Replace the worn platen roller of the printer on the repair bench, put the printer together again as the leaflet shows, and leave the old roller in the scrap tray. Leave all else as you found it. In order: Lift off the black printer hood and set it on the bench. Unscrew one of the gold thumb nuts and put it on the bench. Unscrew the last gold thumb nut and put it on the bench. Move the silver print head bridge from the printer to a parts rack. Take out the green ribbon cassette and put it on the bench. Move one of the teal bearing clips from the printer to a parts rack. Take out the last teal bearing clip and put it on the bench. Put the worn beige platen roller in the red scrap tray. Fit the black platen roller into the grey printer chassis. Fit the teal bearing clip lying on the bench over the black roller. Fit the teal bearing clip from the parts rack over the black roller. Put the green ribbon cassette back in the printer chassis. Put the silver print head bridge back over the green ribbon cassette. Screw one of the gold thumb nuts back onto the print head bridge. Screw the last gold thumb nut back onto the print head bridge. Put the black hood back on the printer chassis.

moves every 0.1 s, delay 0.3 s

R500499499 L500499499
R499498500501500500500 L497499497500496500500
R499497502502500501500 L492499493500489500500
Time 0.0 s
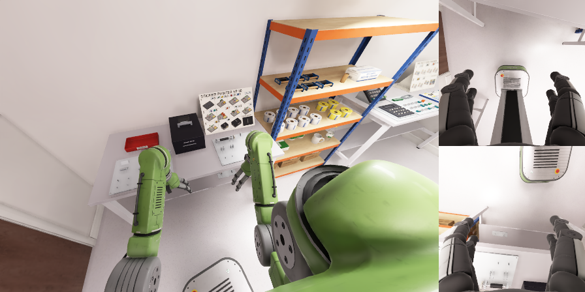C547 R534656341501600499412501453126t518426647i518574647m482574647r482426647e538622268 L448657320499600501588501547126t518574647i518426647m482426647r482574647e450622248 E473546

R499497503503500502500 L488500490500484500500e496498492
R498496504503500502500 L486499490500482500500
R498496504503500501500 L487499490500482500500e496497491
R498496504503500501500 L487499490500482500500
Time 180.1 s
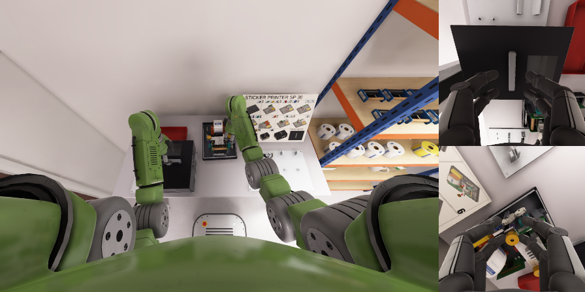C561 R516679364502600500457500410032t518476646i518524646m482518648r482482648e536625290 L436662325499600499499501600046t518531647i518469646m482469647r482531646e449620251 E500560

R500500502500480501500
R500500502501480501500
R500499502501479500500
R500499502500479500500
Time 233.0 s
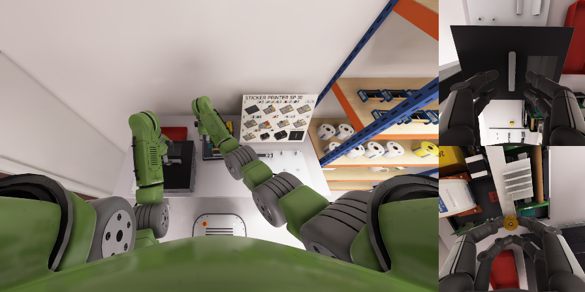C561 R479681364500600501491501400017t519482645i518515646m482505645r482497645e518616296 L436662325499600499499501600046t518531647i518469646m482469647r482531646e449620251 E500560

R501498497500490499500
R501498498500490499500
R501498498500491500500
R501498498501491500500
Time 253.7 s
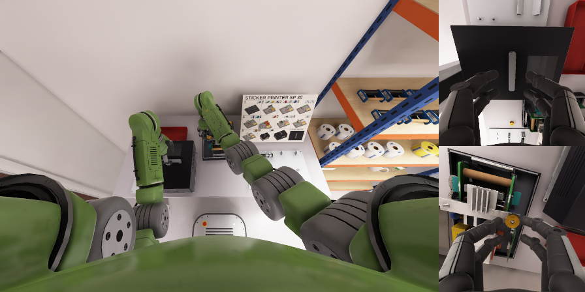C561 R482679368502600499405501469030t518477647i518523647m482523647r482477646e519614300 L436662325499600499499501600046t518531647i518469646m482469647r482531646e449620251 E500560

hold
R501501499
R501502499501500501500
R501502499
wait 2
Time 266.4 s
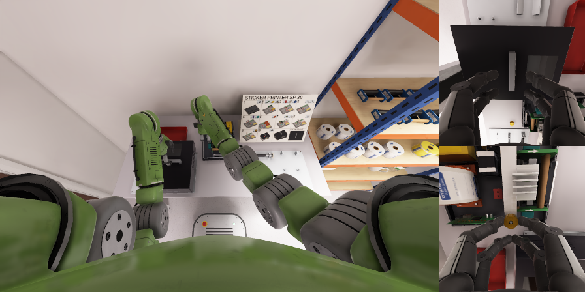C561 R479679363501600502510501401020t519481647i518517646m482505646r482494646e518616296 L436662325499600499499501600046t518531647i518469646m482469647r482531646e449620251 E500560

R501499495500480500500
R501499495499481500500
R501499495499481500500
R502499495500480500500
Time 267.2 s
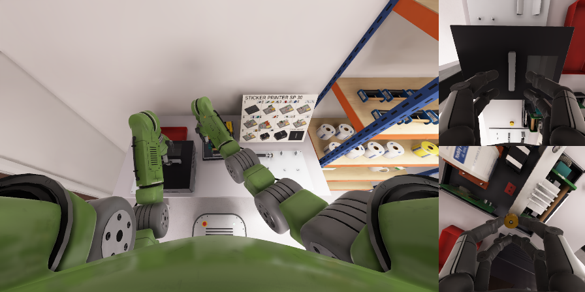C561 R480679361500600502562501421019t519482647i518517646m482505646r482494646e519617294 L436662325499600499499501600046t518531647i518469646m482469647r482531646e449620251 E500560

R503499496500481500500
R503499495500480500500
R503499496500480500500t499509497i501489496
R503500496500481500500i501489496
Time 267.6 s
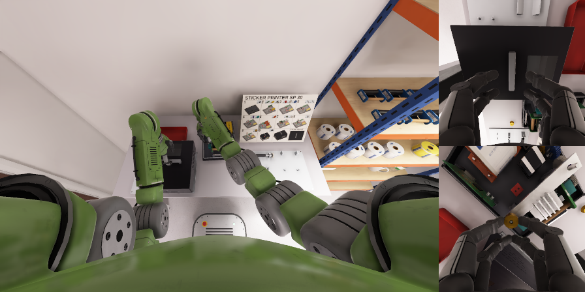C561 R481679360500600502581501441019t519482646i518517646m482505646r482494646e520617293 L436662325499600499499501600046t518531647i518469646m482469647r482531646e449620251 E500560

R503500496500481500500i501488496
R503500496500480500500i501488496
R504500496499480499500i502488496
R503500497499481499500i502488496
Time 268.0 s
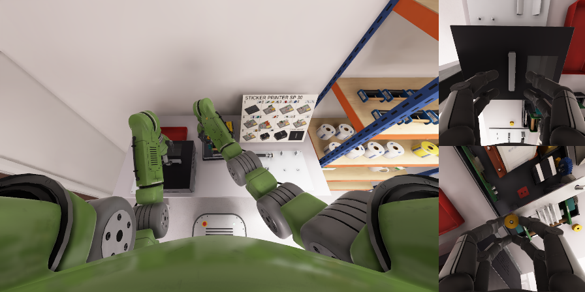C561 R482679359500600502594501466019t519482646i518518646m482505646r482494646e521618292 L436662325499600499499501600046t518531647i518469646m482469647r482531646e449620251 E500560

R503500497500481500500i502488496
R503500497500484500500i502488496
Ri502487496
R501500497i502487495
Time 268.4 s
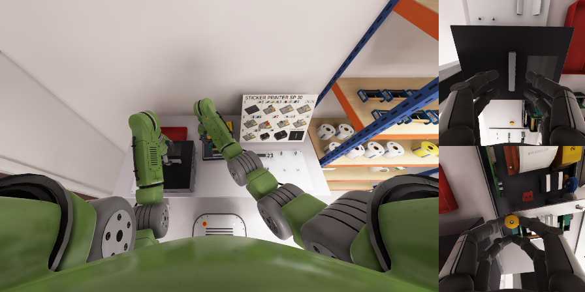C561 R483679359500600502600500494019t519483646i518518647m482505646r482494646e521617292 L436662325499600499499501600046t518531647i518469646m482469647r482531646e449620251 E500560

Ri502487495
Ri502487495
R501499499500500500500i502487496 L501496499
Ri502487496
Ri502487496 L501498498
Ri502487495
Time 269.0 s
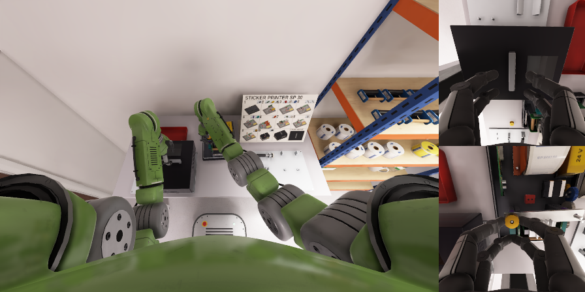C561 R484679359500600502600500505019t519483646i518518646m482505646r482494646e522617291 L436662325499600499499501600046t518531647i518469646m482469647r482531646e449620251 E500560

Ri502487495 L500497499
Ri502487495
Ri502487496
Ri502487496
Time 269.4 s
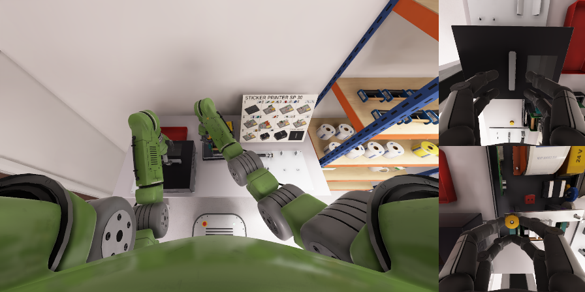C561 R484679359500600502600500505019t519483646i518518647m482505646r482494646e522617292 L436662325499600499499501600046t518531647i518469646m482469647r482531646e449620251 E500560

Rt500505498i501491497m500492496r500508496
R501499498t500502499i500497499m500498499r500502499
R502498497499500501500t500499500i500501500m500501500r500499500
Rt500499500i500501500m500501500r500499500
R502498498499502501500t500498500i500502500m500502500r500498500
R500499498500509500500t500498500i500503500m500502500r500498500
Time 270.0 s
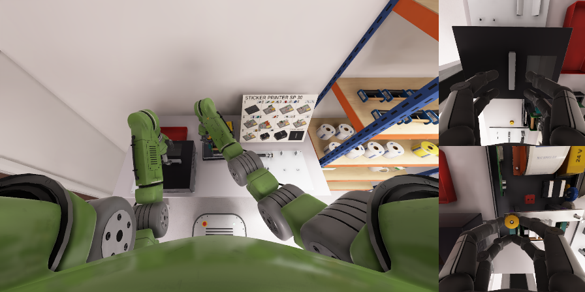C561 R484679359500600502600500505021t519482646i518519647m482506646r482493646e522617292 L436661325499600499499501600046t518531647i518469646m482469647r482531646e449619251 E500560

R499499499500516500500t500494500i500506500m500508500r500492500
R498499499500519500500t500493500i500506500m500515500r500485500
R497498500500520500500t500496500i500503500m500514500
R497499499500520500500t500501500i500499500
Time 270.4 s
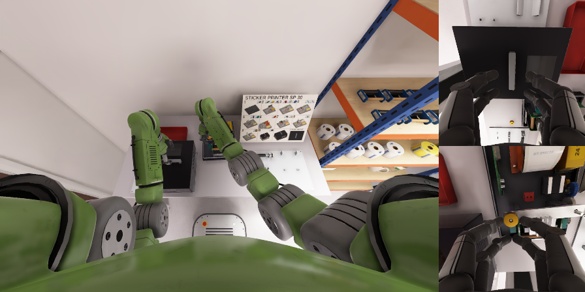C561 R484679359499600501600501496027t519479647i518522647m482509646r482491646e522617292 L436661325499600499499501600046t518531647i518469646m482469647r482531646e449619251 E500560

R498499500500520500500
R499500500500520500500
R498499501501519500500
R498499500501519500500
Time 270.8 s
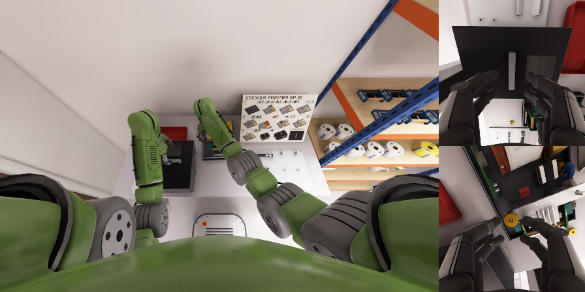C561 R482679359499600500595501468034t519475647i518525647m482523646r482477646e521617292 L436661325499600499499501600046t518531647i518469646m482469647r482531646e449619251 E500560

R499499500500520500500
R499499501500520500500
R499499501500520500500
R499499501500519500500
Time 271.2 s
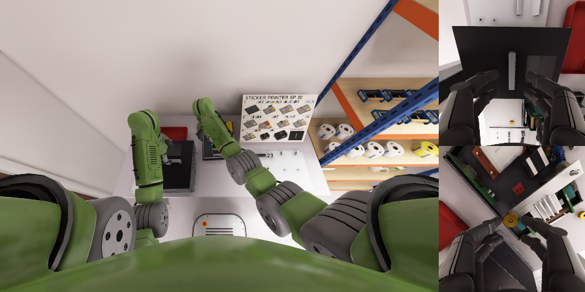C561 R481679360500600501582501443032t519476647i518524647m482524646r482477646e520617293 L436661325499600499499501600046t518531647i518469646m482469647r482531646e449619251 E500560

R499499501500520500500
R499499501500520500500
R499499502500520500500
R499499502500519500500
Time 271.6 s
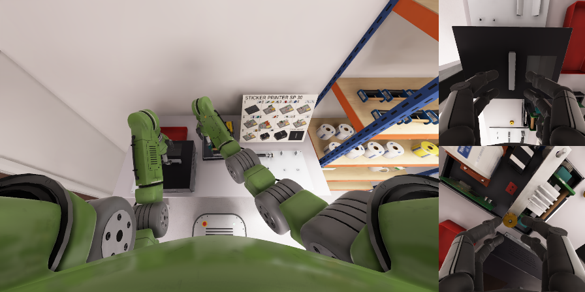C561 R480679361500600501563501422032t519476647i518524647m482524646r482477646e520617294 L436661325499600499499501600046t518531647i518469646m482469647r482531646e449619251 E500560

R500499502500519500500
R500500502500520500500
R500500502500520500500
R500499502501520500500
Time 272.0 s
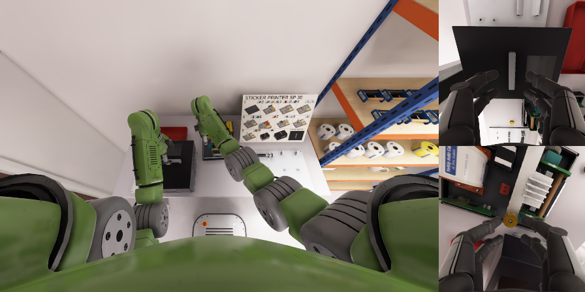C561 R479679362501600500539500408032t519476647i518524647m482524646r482477646e519616295 L436661325499600499499501600046t518531647i518469646m482469647r482531646e449619251 E500560

R501499502501519500500
R501499502500519501500
R502499502500520501500
R502499502500520500500
